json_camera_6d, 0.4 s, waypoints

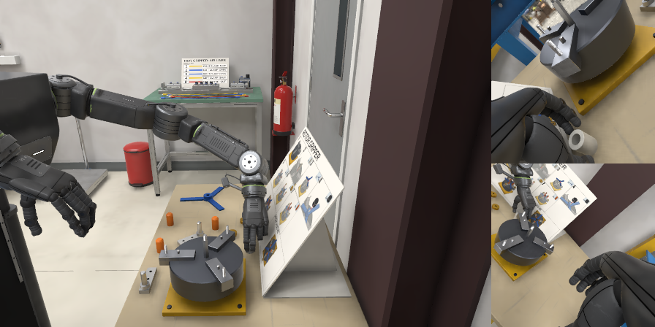R -272 92 494, 1 93 38, 98 -8 16, 55, tips 12 5 105, 18 73 105, 3 73 105, -10 73 102, -23 75 91. L 11 204 865, 1 93 37, 0 -37 93, 34, tips 13 -16 105, 20 -63 106, 5 -61 105, -8 -34 55, -18 -33 50. Base. Camera 542, -1 -93 -38
{"right": {"position": [-0.272, 0.092, 0.494], "rotation": [-0.174, -0.369, 0.913, 0.985, -0.076, 0.157], "gripper": 0.055, "thumb": [0.012, 0.005, 0.105], "index": [0.018, 0.073, 0.105], "middle": [0.003, 0.073, 0.105], "ring": [-0.010, 0.073, 0.102], "little": [-0.023, 0.075, 0.091]}, "left": {"position": [0.011, 0.204, 0.865], "rotation": [-1.000, 0.011, 0.000, -0.004, -0.366, 0.930], "gripper": 0.034, "thumb": [0.013, -0.016, 0.105], "index": [0.020, -0.063, 0.106], "middle": [0.005, -0.061, 0.105], "ring": [-0.008, -0.034, 0.055], "little": [-0.018, -0.033, 0.050]}, "base": [0.000, 0.000, 0.000]}

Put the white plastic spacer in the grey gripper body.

{"right": {"position": [-0.272, 0.091, 0.494], "rotation": [-0.166, -0.370, 0.914, 0.986, -0.072, 0.150], "gripper": 0.055, "thumb": [0.013, 0.006, 0.105], "index": [0.018, 0.072, 0.106], "middle": [0.003, 0.073, 0.105], "ring": [-0.010, 0.073, 0.102], "little": [-0.023, 0.075, 0.092]}, "left": {"position": [0.010, 0.205, 0.866], "rotation": [-1.000, 0.008, -0.001, -0.004, -0.376, 0.927], "gripper": 0.019, "thumb": [0.013, -0.022, 0.105], "index": [0.020, -0.053, 0.106], "middle": [0.005, -0.053, 0.105], "ring": [-0.008, -0.034, 0.056], "little": [-0.018, -0.033, 0.050]}, "base": [0.000, 0.000, -0.001]}
